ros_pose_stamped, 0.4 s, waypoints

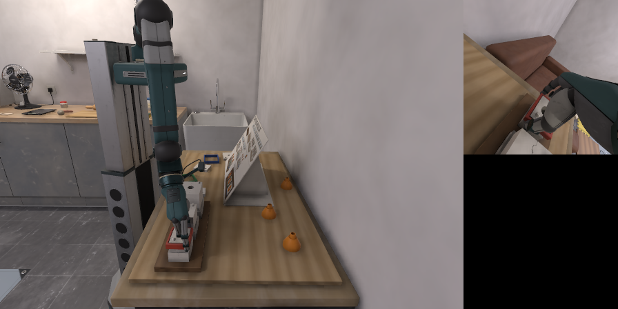R 395 -460 89, 18 6 -98, 34 -94 0, 43, tips 15 8 124, 15 88 125, 6 44 64. Base. Camera 626 -952 528, -21 91 -36, 97 24 2
pose: {position: {x: 0.3946, y: -0.4598, z: 0.0886}, orientation: {x: -0.981, y: -0.171, z: -0.093, w: 0.014}}
gripper: {position: 0.0428}
thumb: {thumb_x: 0.0153, thumb_y: 0.0082, thumb_z: 0.1245}
index: {index_x: 0.0146, index_y: 0.0878, index_z: 0.1254}
middle: {middle_x: 0.0063, middle_y: 0.0442, middle_z: 0.0636}
base: {forward: 0.0000, left: 0.0000, turn_left: 0.000}

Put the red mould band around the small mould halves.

pose: {position: {x: 0.3949, y: -0.4600, z: 0.0754}, orientation: {x: -0.981, y: -0.171, z: -0.093, w: 0.014}}
gripper: {position: 0.0279}
thumb: {thumb_x: 0.0179, thumb_y: 0.0437, thumb_z: 0.1175}
index: {index_x: 0.0179, index_y: 0.0519, index_z: 0.1195}
middle: {middle_x: 0.0063, middle_y: 0.0443, middle_z: 0.0641}
